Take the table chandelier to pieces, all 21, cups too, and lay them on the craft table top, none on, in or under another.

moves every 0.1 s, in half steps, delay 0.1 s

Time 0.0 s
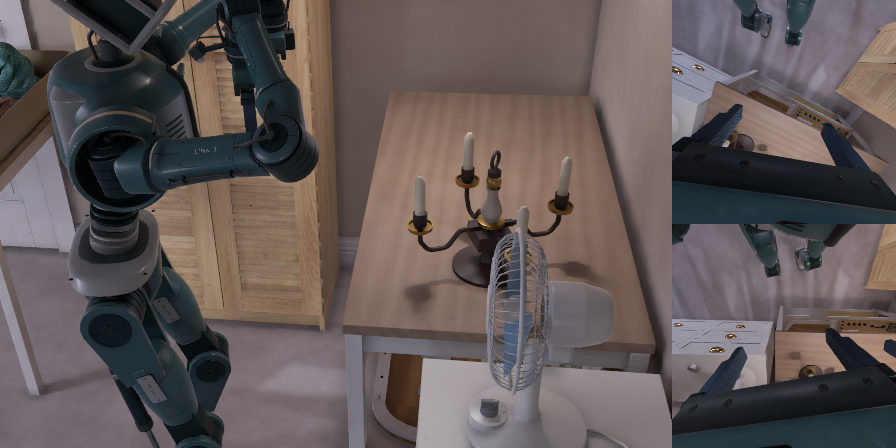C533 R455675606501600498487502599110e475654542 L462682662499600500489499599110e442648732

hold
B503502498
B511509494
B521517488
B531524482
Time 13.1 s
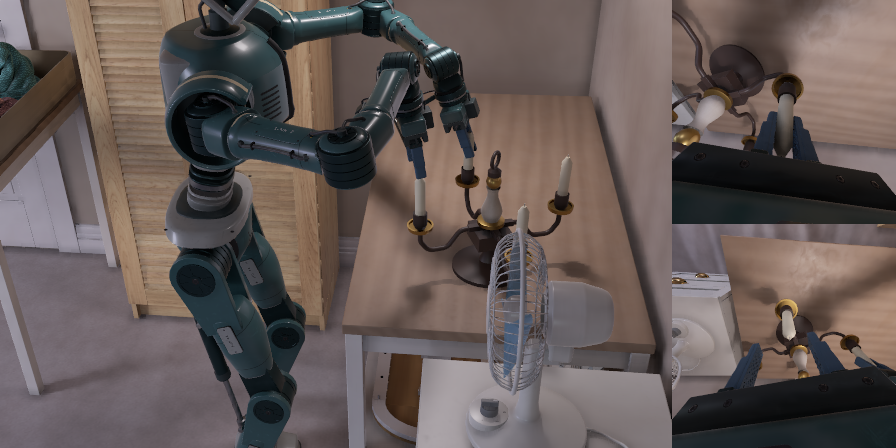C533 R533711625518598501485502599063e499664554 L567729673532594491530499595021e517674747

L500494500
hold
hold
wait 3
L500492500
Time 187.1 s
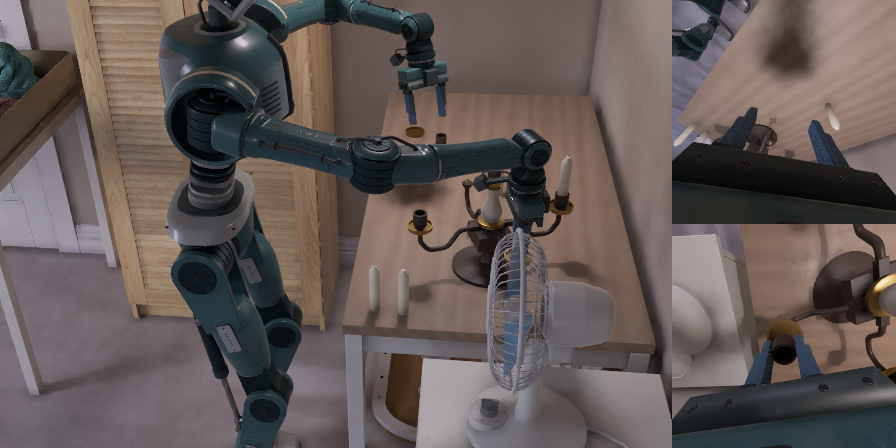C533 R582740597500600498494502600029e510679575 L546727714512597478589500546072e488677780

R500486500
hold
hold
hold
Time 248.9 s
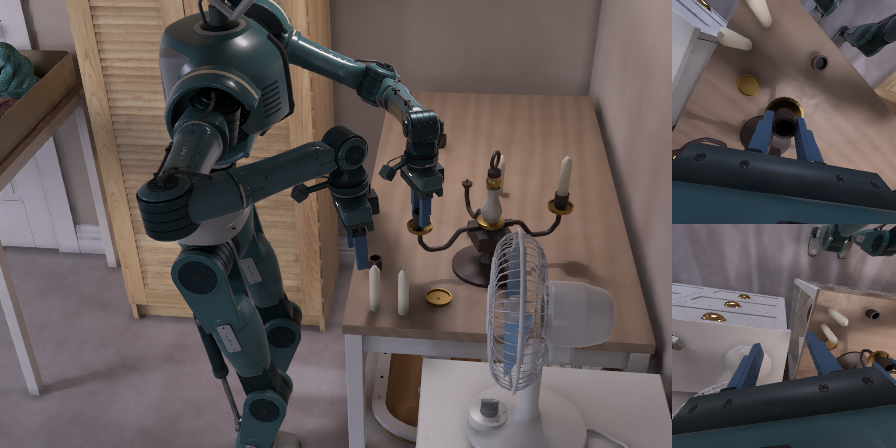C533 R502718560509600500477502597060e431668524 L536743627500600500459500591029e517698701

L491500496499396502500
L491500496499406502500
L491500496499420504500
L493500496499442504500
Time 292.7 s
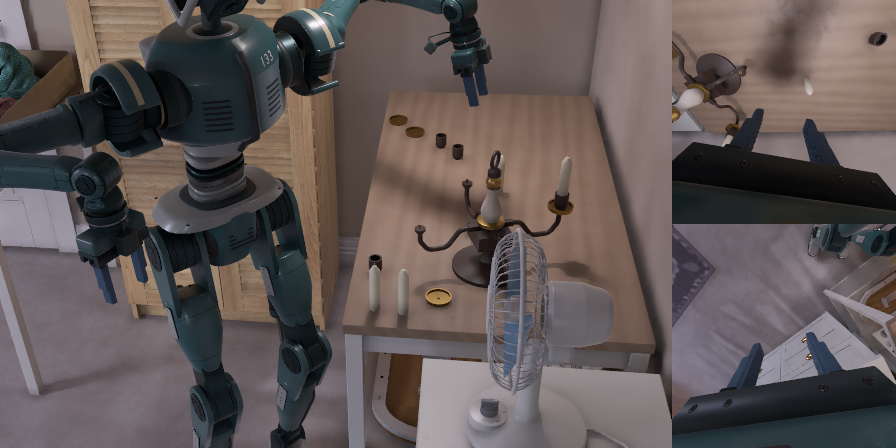C533 R404718539506600493557502582060e330668568 L578709696522597488548500588056e511657756

L564494422500518500500e596524455
L567494419499518498500
L565498418499516498500
L558498418499512498500
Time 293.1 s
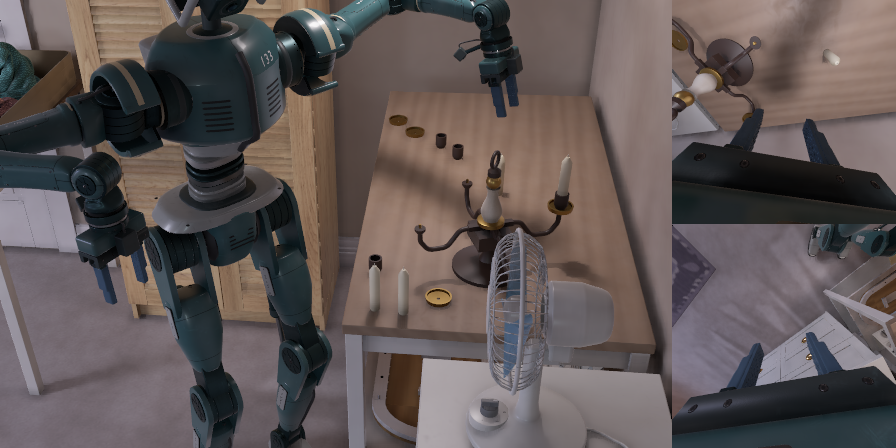C533 R404718539506600493557502582060e330668568 L591709679521597486559500581056e531662745

L553500413502508499500
L548504412
L543508414
L539510421499500498500
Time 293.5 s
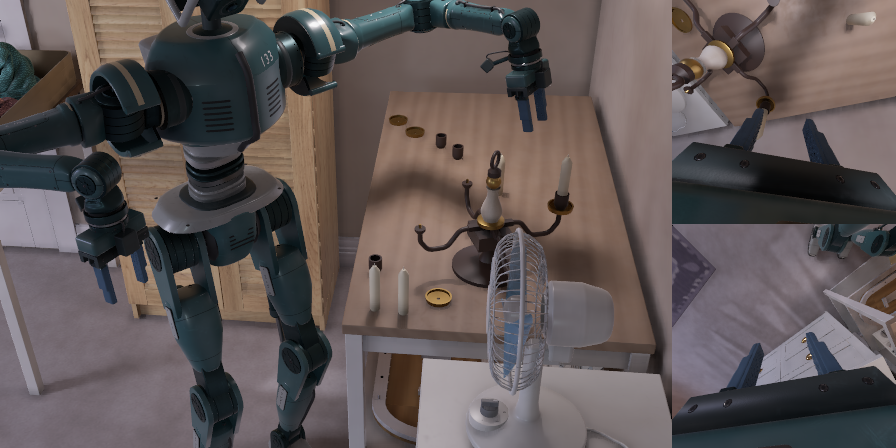C533 R404718539506600493557502582060e330668568 L602709661520597486561499579056e546668729

L534510428
L530508442
L522504452
L516502467
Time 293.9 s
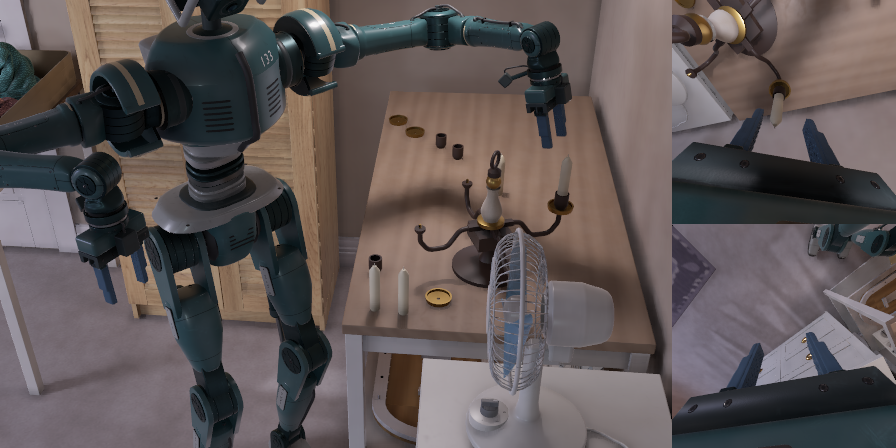C533 R404718539506600493557502582060e330668568 L608711648520597486562499579056e553673716

L511500478
L506500490
hold
hold
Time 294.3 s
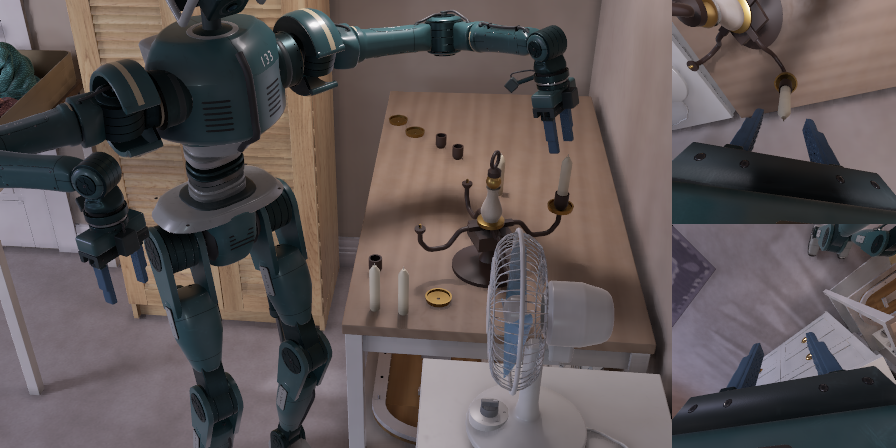C533 R404718539506600493557502582060e330668568 L609711645521597485562499579056e555674713

hold
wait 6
L505514496
L509532495
L514548492
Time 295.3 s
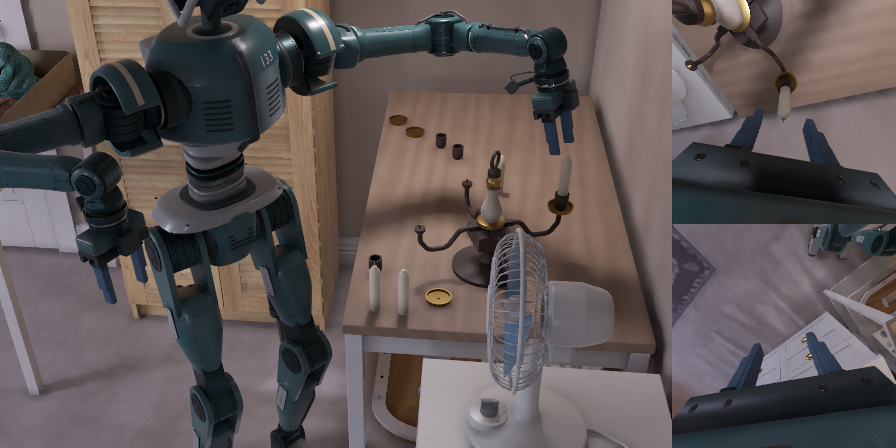C533 R404718539506600493557502582060e330668568 L610713645521597485562499579056e555674713

L516554489e504506491
L515556488
L514552492
L509542494
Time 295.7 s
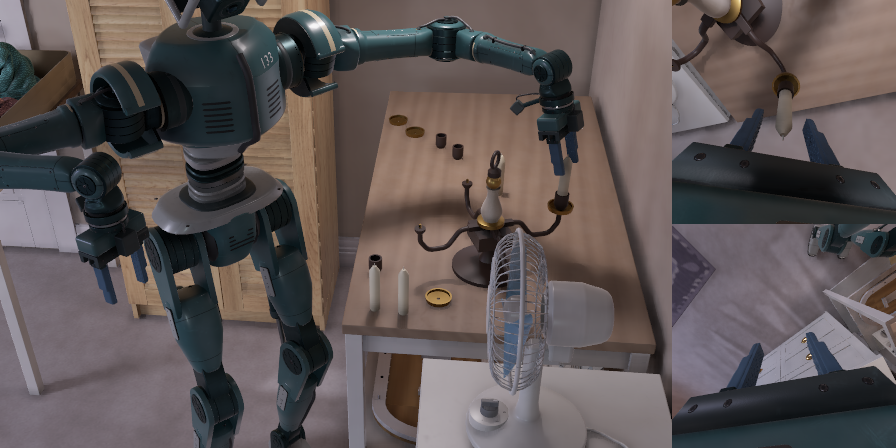C533 R404718539506600493557502582060e330669568 L614726643520597486562499579056e555677710

L505528495
L503512497
hold
hold
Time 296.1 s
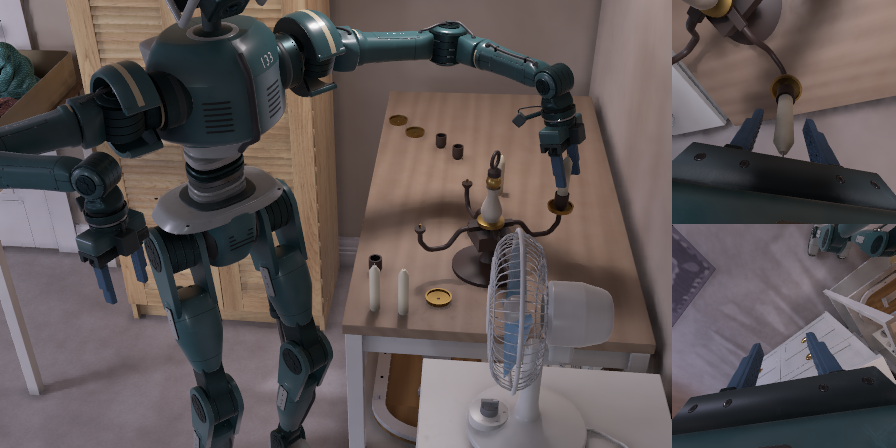C533 R404718539506600493557502582060e330668567 L614730642520597486562499579056e556678709

hold
L500500500500500500497
hold
hold
L500500500500500500497
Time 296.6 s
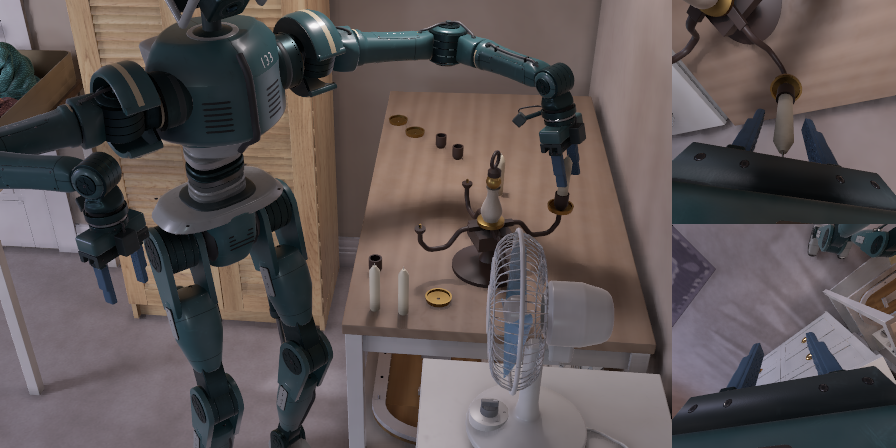C533 R404718539506600493557502582060e330668567 L615730642520597486562499579053e556678709

hold
L500500500500500500497
hold
L498500501500500500497
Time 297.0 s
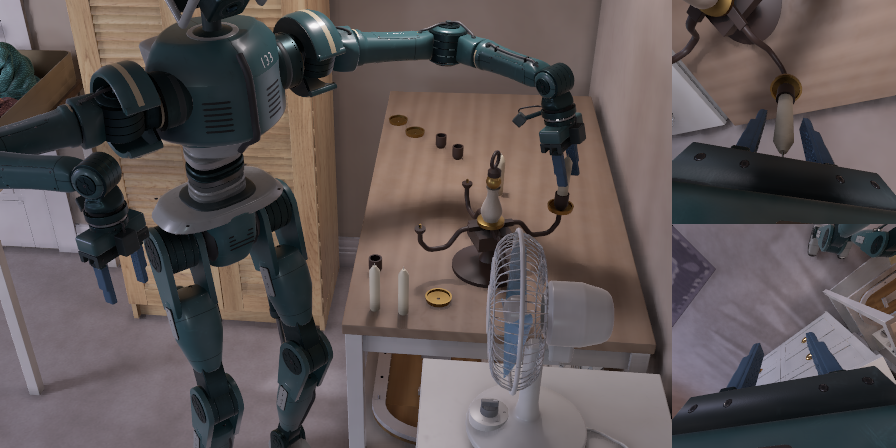C533 R404718539506600493557502582060e330668567 L615730642520597486562499579047e556678709

hold
L500500500500500500497
hold
L500500500500500500497
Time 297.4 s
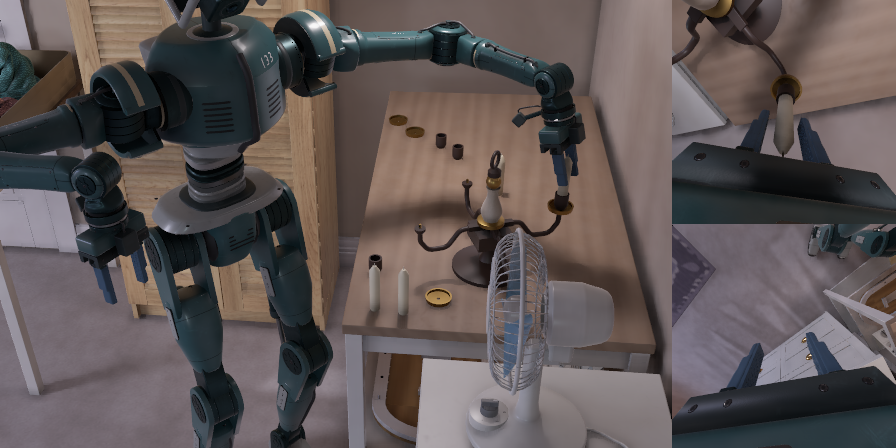C533 R404718539506600493557502582060e330668567 L614730642520597486562499579041e556678709

hold
L500500500500500500497
hold
L500500500500500500497
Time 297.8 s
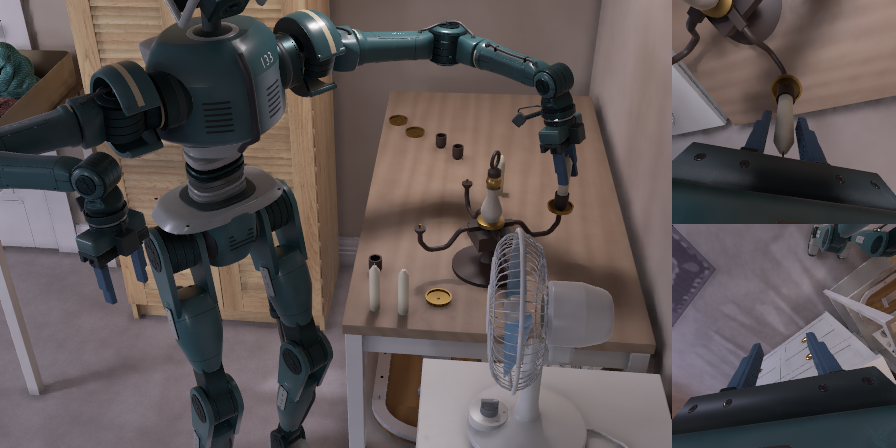C533 R404718539506600493557502582060e330668567 L614730642520597486562499579035e556678709

hold
L500500500500500500497
hold
L500500500500500500497
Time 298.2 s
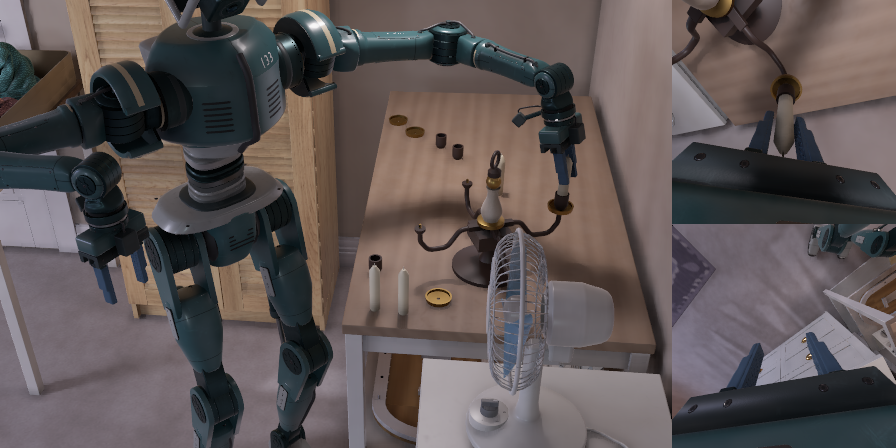C533 R404718539506600493557502582060e330668567 L614730642520597486562499579029e556678709

hold
L500500500500500500497
hold
L500500500500500500497
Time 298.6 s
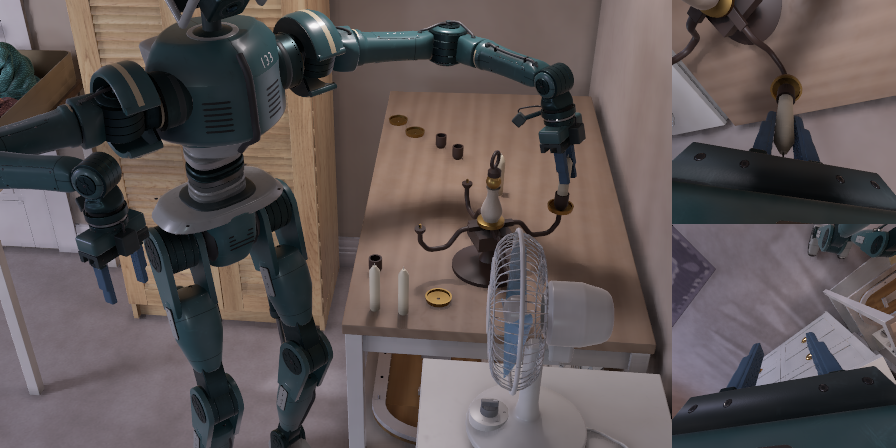C533 R404718539506600493557502582060e330668567 L614730642520597486562499579023e556678709

hold
L501500502500500500497
hold
L501500502500500500497
hold
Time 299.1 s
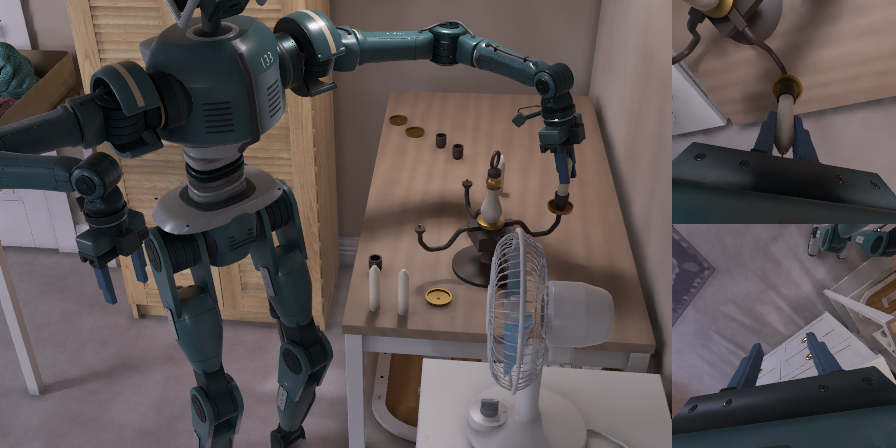C533 R404718539506600493557502582060e330668567 L614730642520597485562499579021e556678709

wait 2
L500492500500500500497
L500482500
L501474498
L501470498
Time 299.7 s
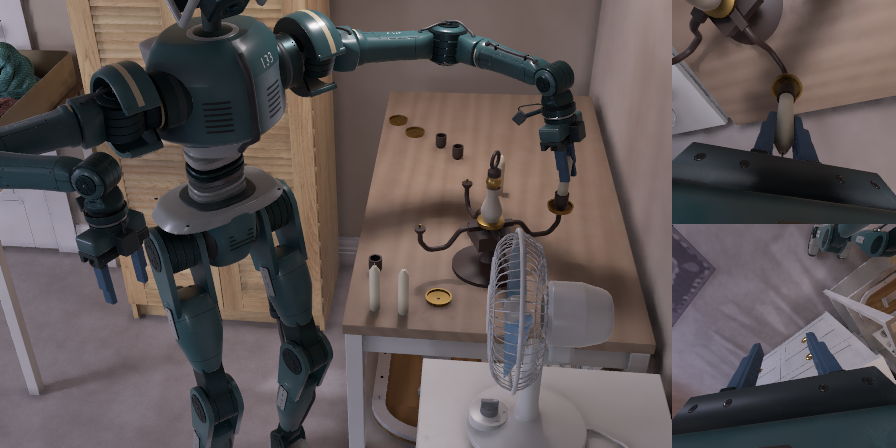C533 R404718539506600493557502582060e330668567 L614727642520597485562500579021e556677709

L499468498
L500470500
L500476500
L500484500
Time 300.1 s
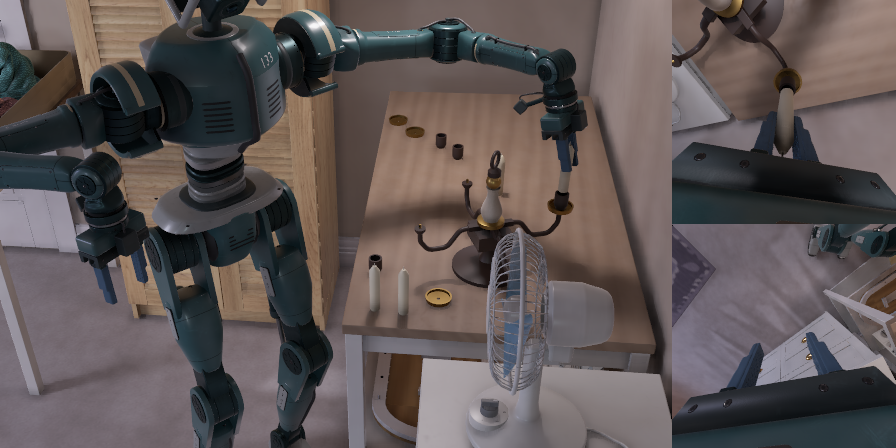C533 R404718539506600493557502582060e330668567 L614721642520597485562499579021e556676709

L500492500
hold
hold
L499500511
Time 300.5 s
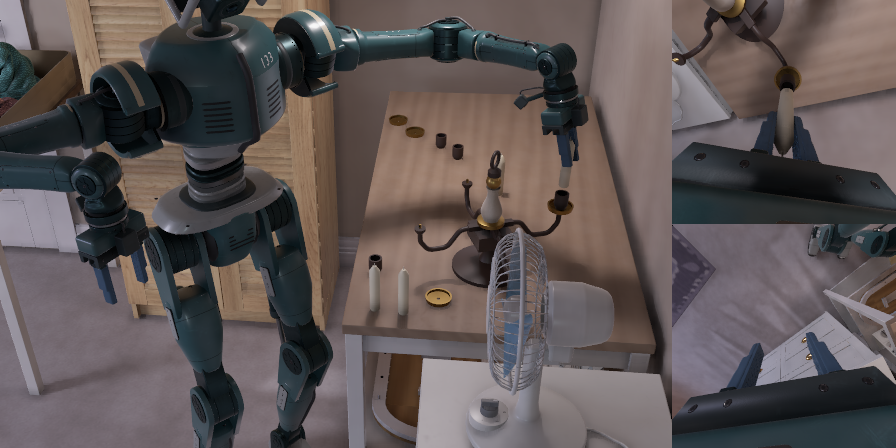C533 R404718539506600493557502582060e330668567 L614719642520597485562499579021e556676709

L498500523
L498500540
L500500552
L500502566
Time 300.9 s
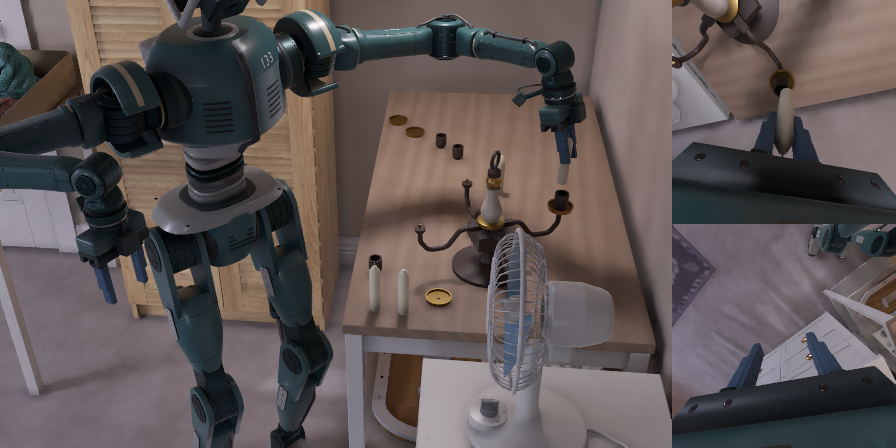C533 R404718539506600493557502582060e330668567 L614719648520597485562499579021e554675715

L499504581
L498504592
L497506596
L497510594500498500500
